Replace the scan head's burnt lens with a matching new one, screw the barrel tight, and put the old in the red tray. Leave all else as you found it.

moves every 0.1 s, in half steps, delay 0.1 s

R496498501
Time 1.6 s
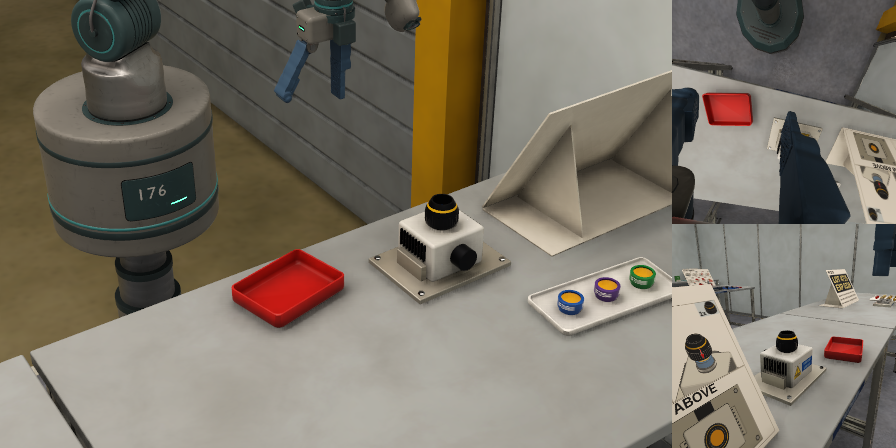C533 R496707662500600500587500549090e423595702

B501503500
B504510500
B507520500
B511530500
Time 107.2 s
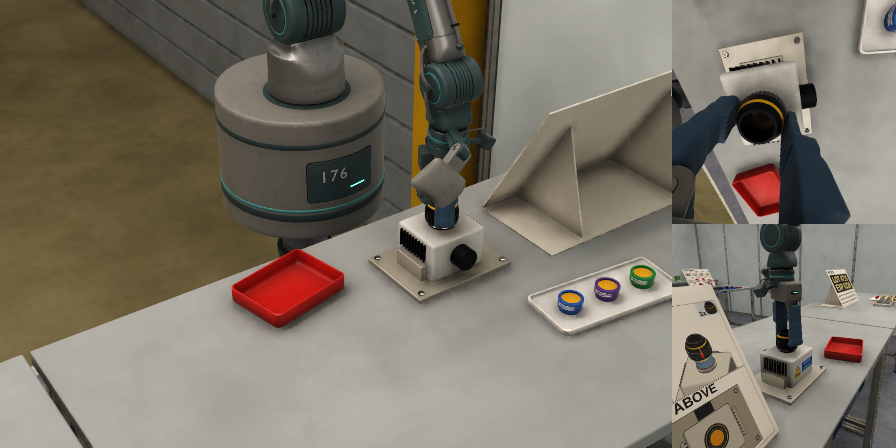C533 R541749627499600500514500401054e512609679

R515488514502466499500
R515488514501466497500
R515488514501466497500
R516488516502464499500
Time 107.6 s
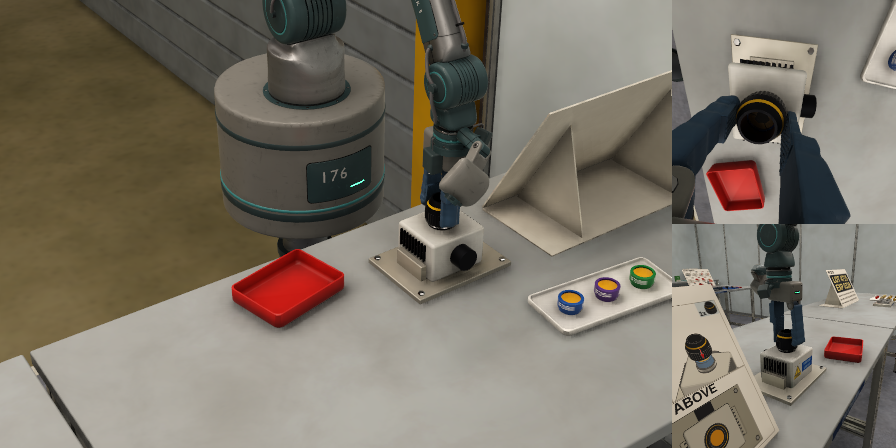C533 R542749627499600499540500409054e513610679

R516488516502464499500
R514486516502466499500
R515486518502468499500
R513486519502466499500
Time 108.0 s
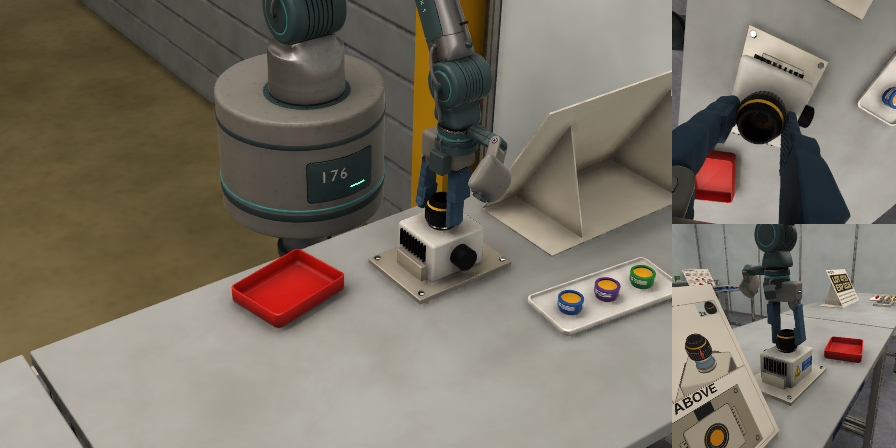C533 R544749628499600499564500424054e514610680

R513486519502466499500
R511486520502468499500
R512486521504468499500
R510486522504466499500
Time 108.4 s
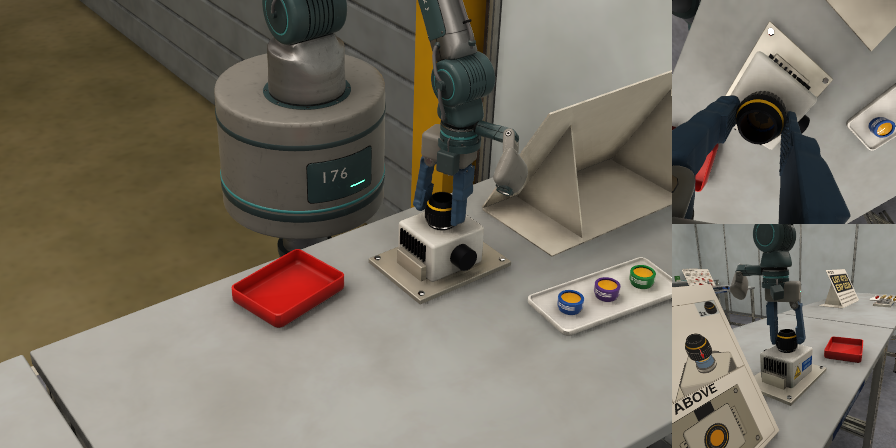C533 R545749629500600498583499444054e514609681

R510484522504466499500
R510484522503468501500
R508484523503468501500
R508484523503466501500
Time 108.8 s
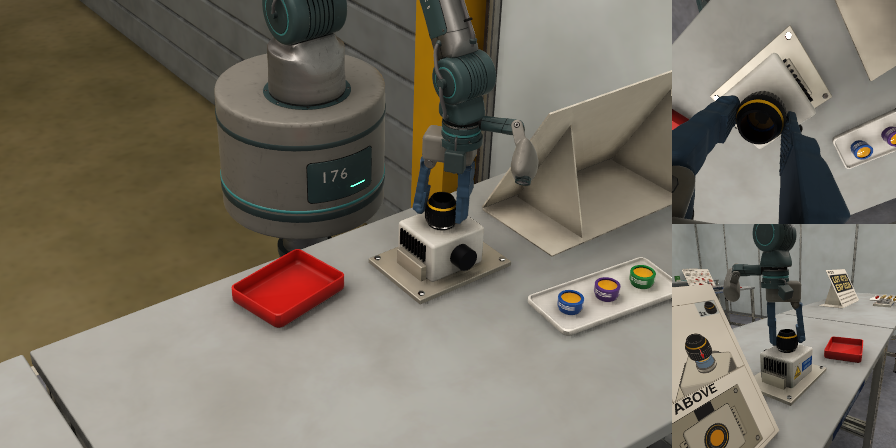C533 R547749631500600498595499468054e515609682

R506484523504466501500
R506484523504468501500
R503486522503468503500
R503486522503466503500
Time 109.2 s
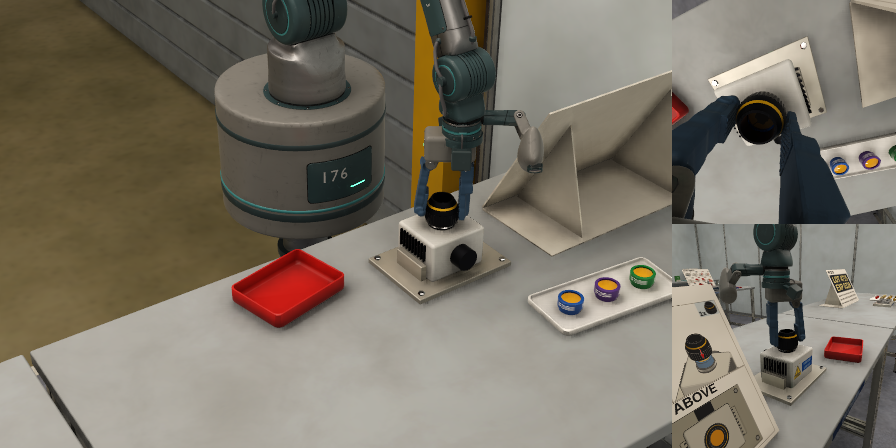C533 R547749633501600499600499498054e515608683

R503486522503466503500
R501484523503466501500
R501484523503466501500
R501484521501468504500
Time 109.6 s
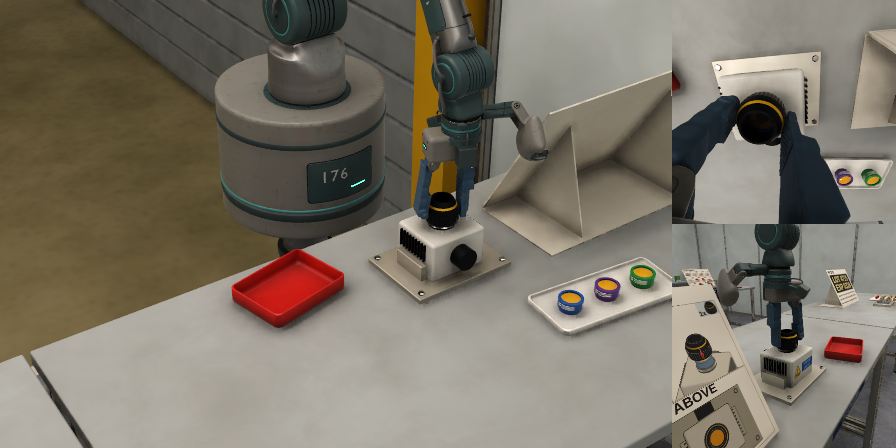C533 R547749635502600499597499523054e514608684

R500484519501474504500
R500484517501482504500
R501484515501492504500
R501484515501498504500
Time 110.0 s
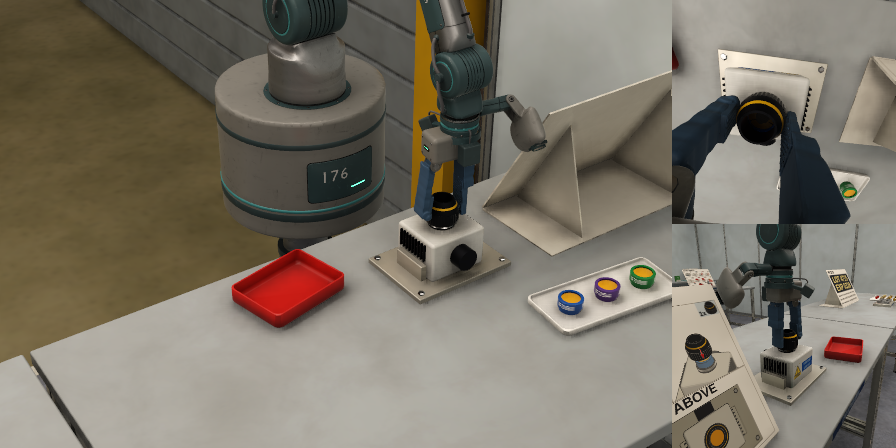C533 R547749636502600499592499540054e514607684

hold
hold
R503490514
R503494514501502504514
R503496514
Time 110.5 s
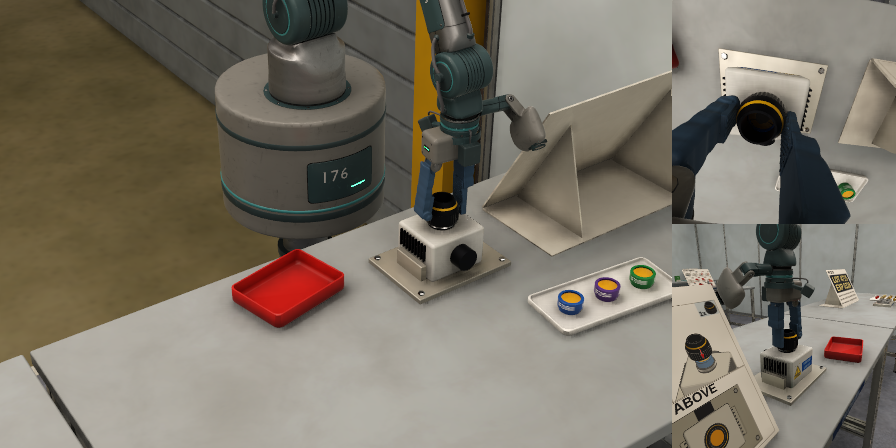C533 R547749636501600500591499541054e514607684

hold
hold
hold
R501500496500508500500
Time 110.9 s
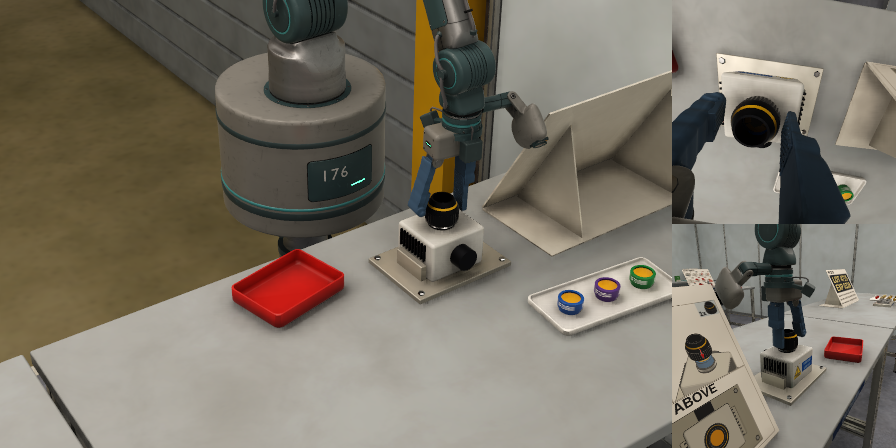C533 R547749638500600500592500540068e515607684

R503498497500516500500
R503496497500526500500
R502498495500532500500
R502498493500536500500
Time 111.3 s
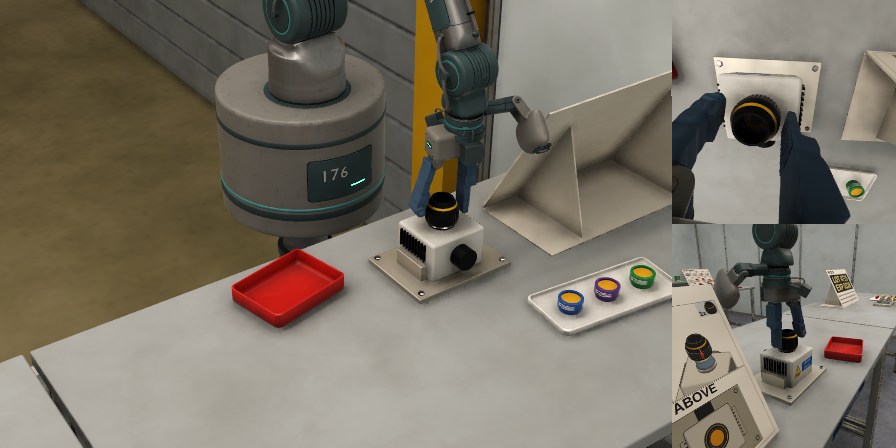C533 R548749637500600500597500526068e515608683

R501498491500536500500
R501498491498534501500
R499498492498534501500
R499498492499536498500
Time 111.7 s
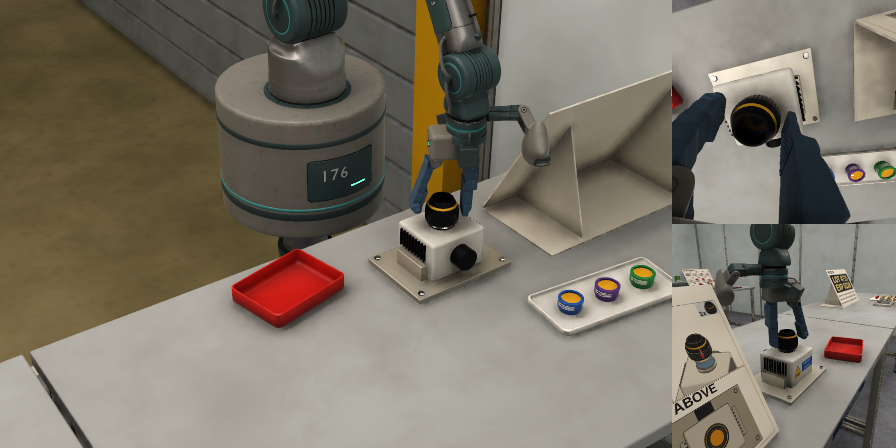C533 R549749635500600500600500499068e516609682

R499498490499536498500
R497498491500534500500
R497498492500534500500
R496498493500536500500
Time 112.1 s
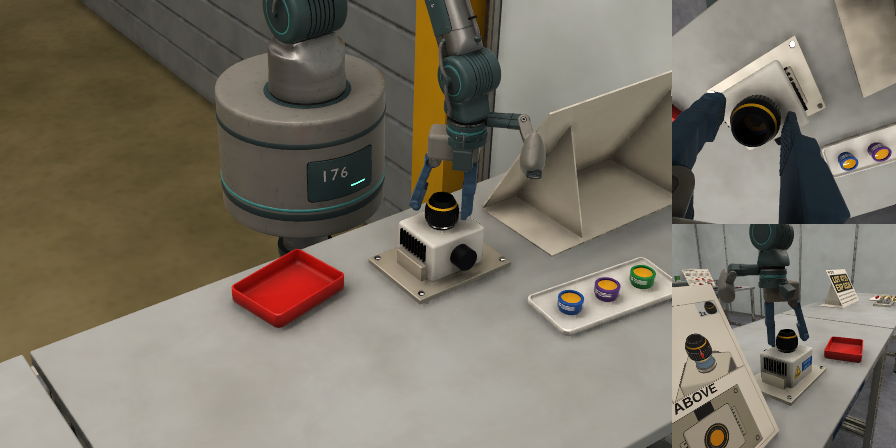C533 R548749632500600500596500472068e516609681

R493498492498536501500
R493498492498536501500
R494498494500534500500
R494498494500534500500
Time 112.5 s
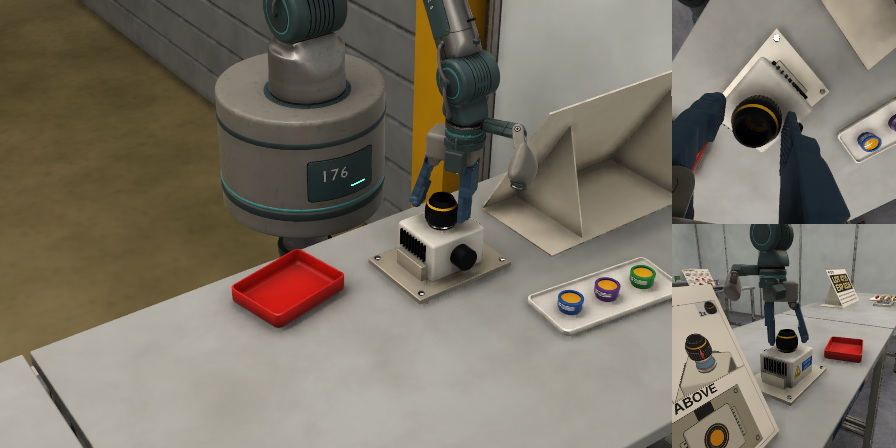C533 R547749630500600500586500449068e515610680

R494498494500536500500
R494498494500536500500
R492498494498534501500
R490498495498534501500
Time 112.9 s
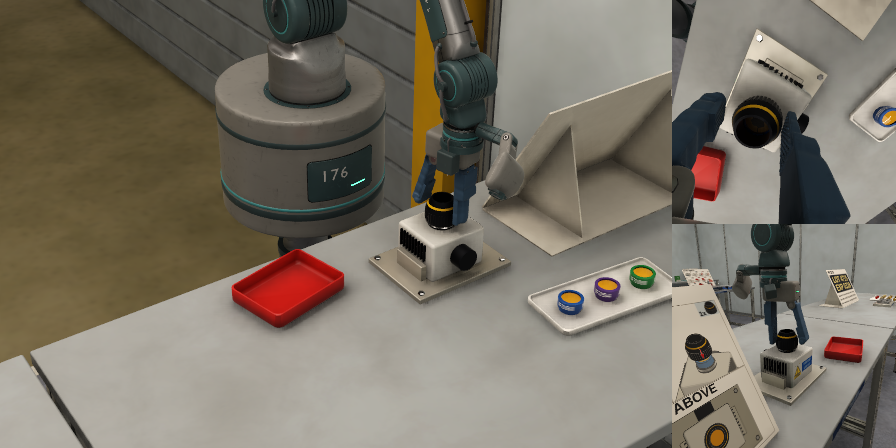C533 R546749629500600500569500428068e515610679

R490498497500536500500
R490498497500536500500
R490498497500534500500
R489496498500534500500
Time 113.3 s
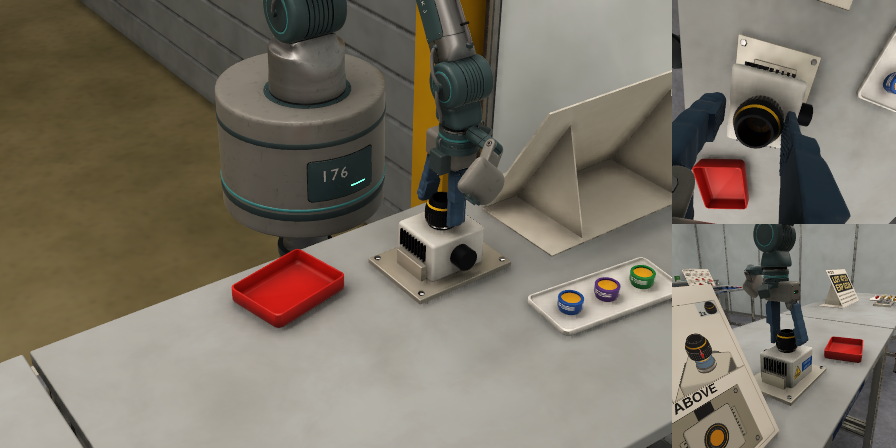C533 R544749628500600500547500412068e514610679

R489496498500536500500
R489498499500536500500
R489500499498534501500
R489498499498534501500
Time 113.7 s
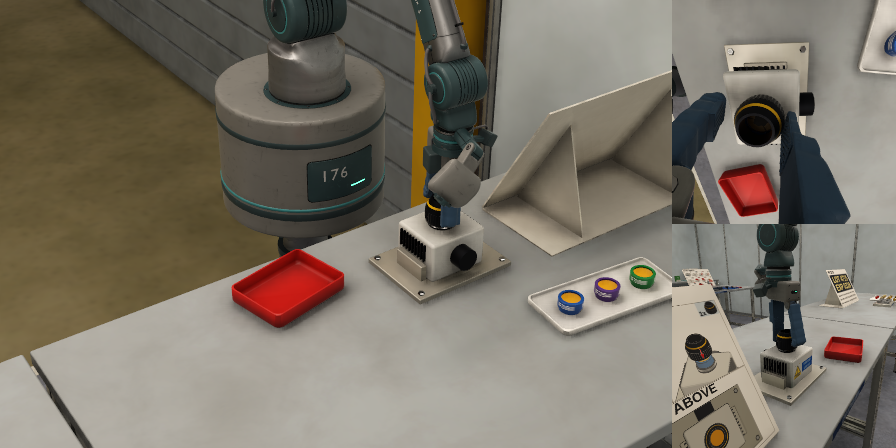C533 R542749627500600500521500402068e513610678

R490498501500536500500
R488498502500536500500
R488498502500534500500
R489498504500534500500
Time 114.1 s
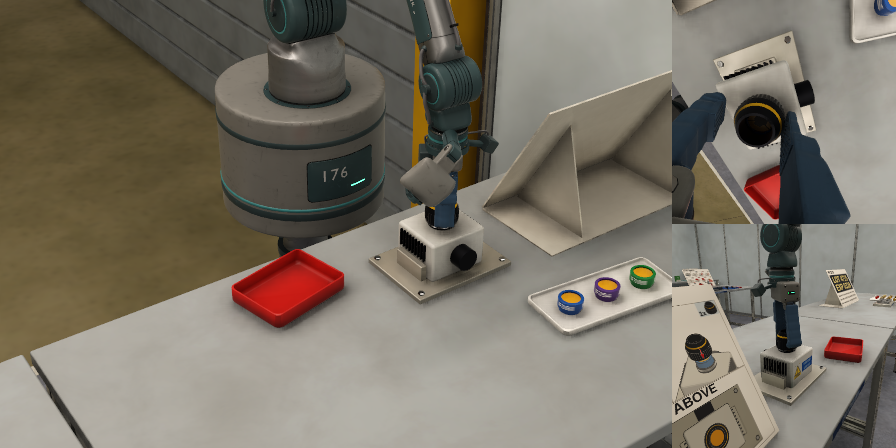C533 R540749627500600500494500400068e512610678

R491498503500536500500
R489498504500536500500
R489498506500534500500
R489498506500534500500
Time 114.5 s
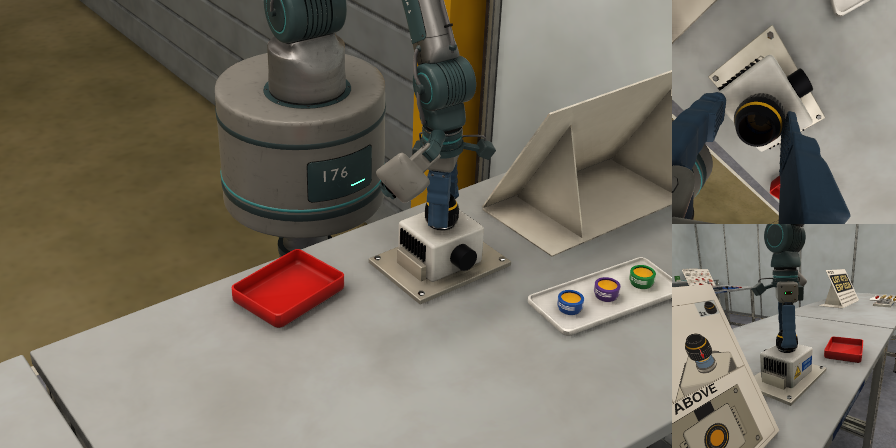C533 R538750627500600500467500405068e510609678

R489498506501536502500
R490498508501536502500
R492498509500534500500
R492498509500534500500
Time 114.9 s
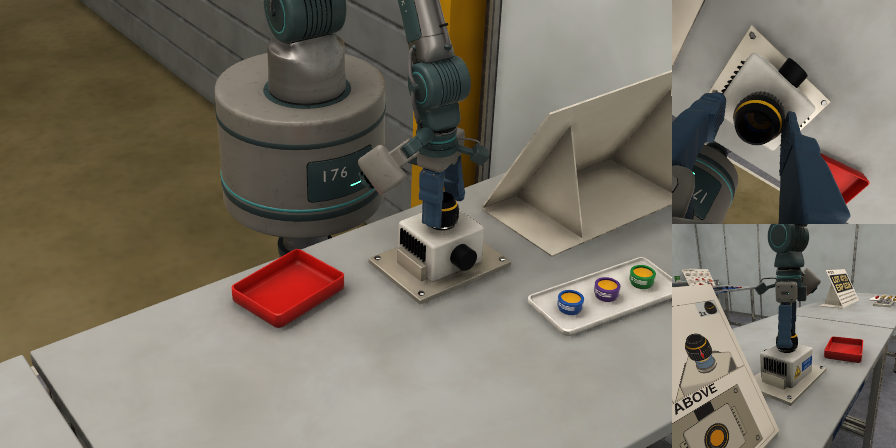C533 R536750628500600500443500418068e510609679

R493498511500534500497
R495498510500528500507
R499498509500520500490
R500498506500510500493
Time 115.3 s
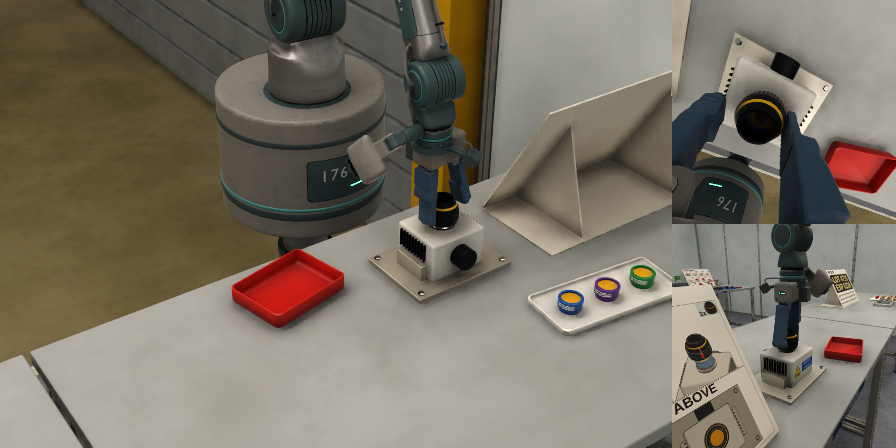C533 R534750630500600500423500436065e509608680

R503498508
hold
hold
R504498505500498500460
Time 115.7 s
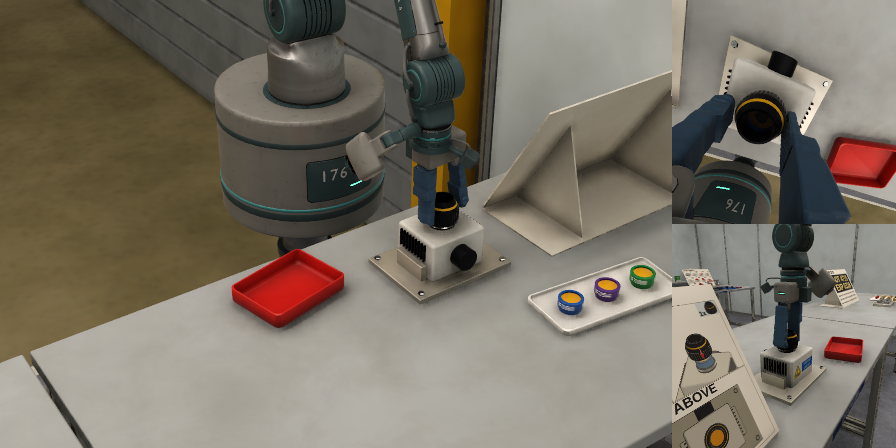C533 R534750630500600500421500438059e509608680

R504498505500498500460
R504498505500498500460
R504498505500500500490
R504498505500500500490
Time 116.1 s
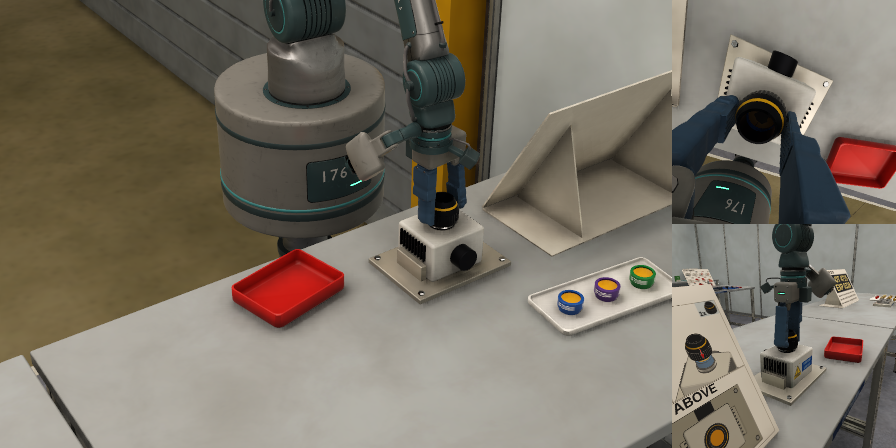C533 R534750630500600500422500438054e509608680

R504498505500498500490
hold
hold
hold
hold
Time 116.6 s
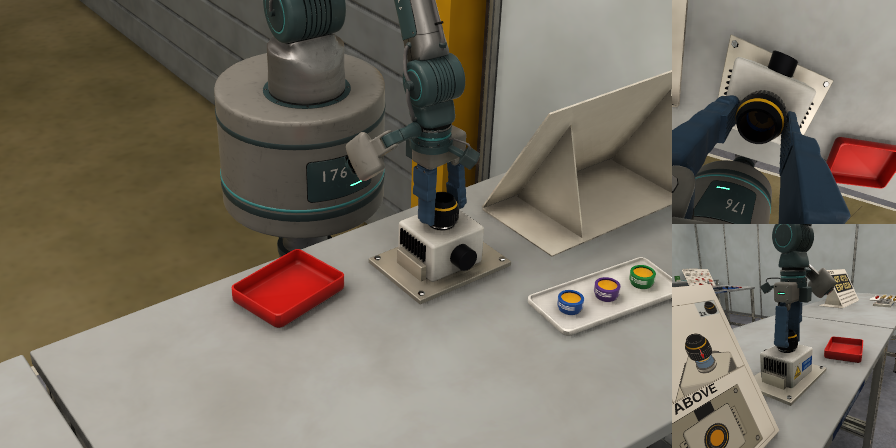C533 R534750630500600500421500438054e509608680

hold
hold
R505496502500492500500
R507492502500482500500
R509492501500472500500
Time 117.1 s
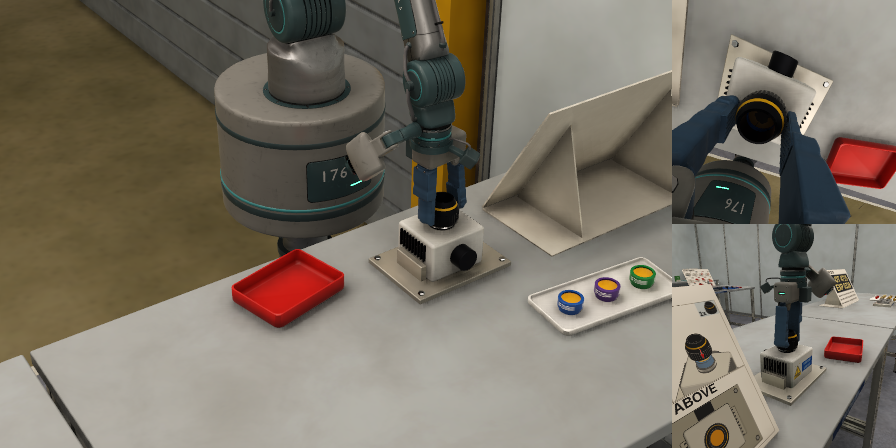C533 R534750630500600500424500435054e509608680

R510492499500466500500
R513492500500464500500
R513492500500464500500
R513494500501462497500
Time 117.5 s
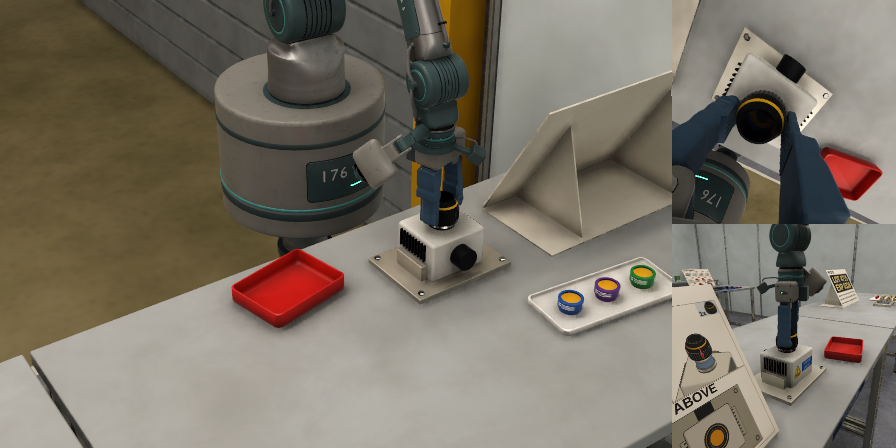C533 R535749629499600500439499421054e509608680

R513496500501462497500
R510496499500464500500
R511498501500464500500
R511498501499464498500
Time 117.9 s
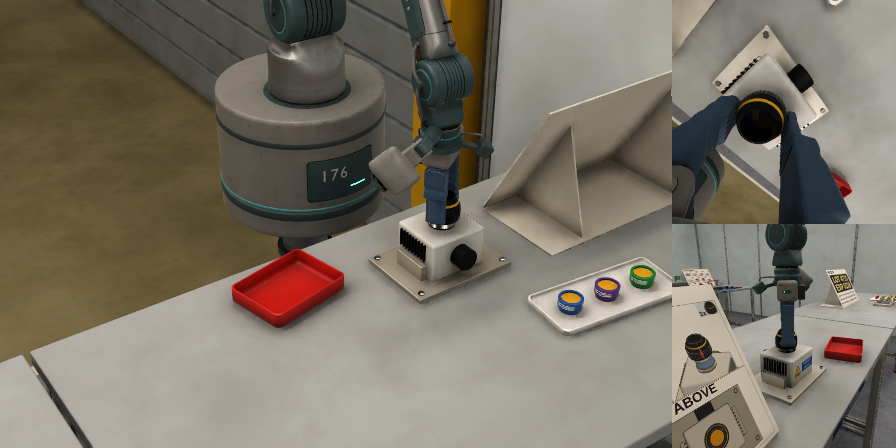C533 R538749628499600500463500407054e510609679

R511498501499464498500
R511496502500464500500
R511496502500464500500
R512496504501464497500
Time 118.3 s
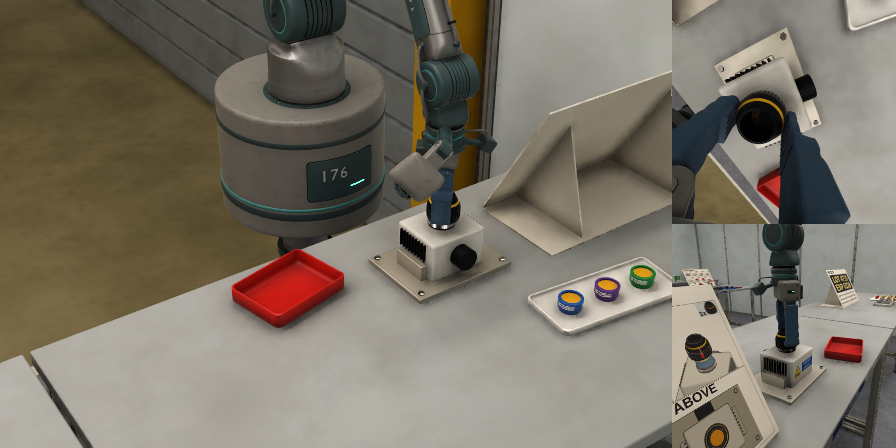C533 R539749628499600499490499401054e511609679

R510496505501462497500
R510498505500462500500
R510498505500464500500
R511496507502464499500
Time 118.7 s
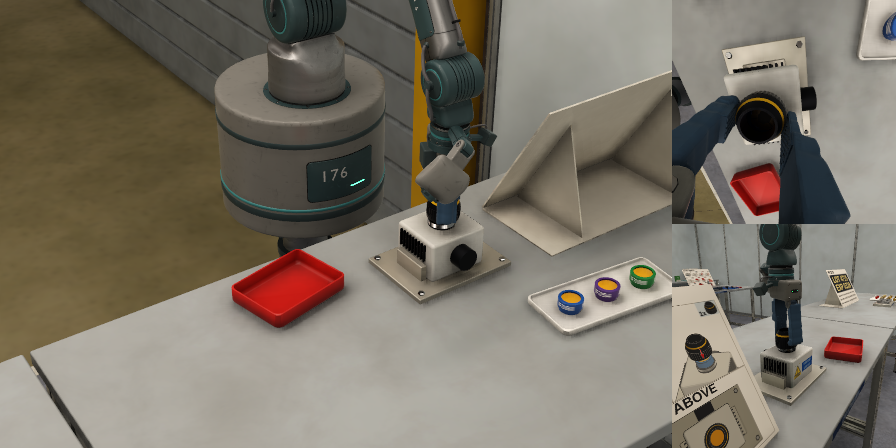C533 R541748628500600499518499402054e512609679

R509496508502464499500
R509498508500464500500
R510498509500464500500
R508496510502464499500
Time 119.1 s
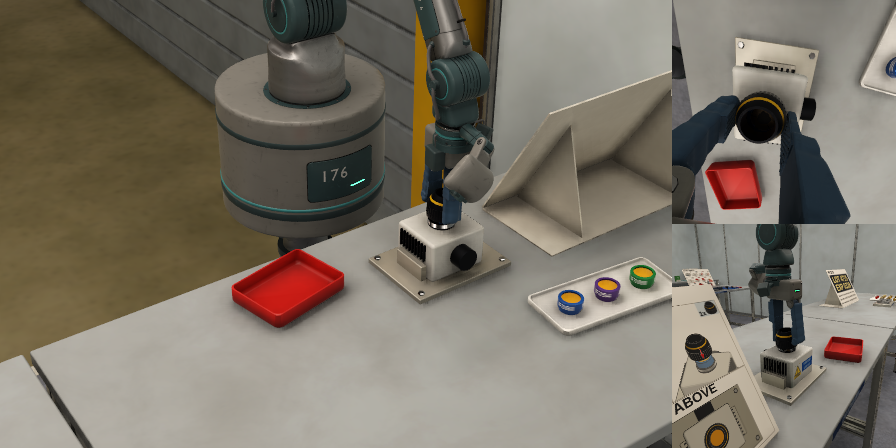C533 R543748628499600499544500410054e513609680

R508496510502464499500
R508498510501464497500
R508498510500464500500
R506498511500464500500
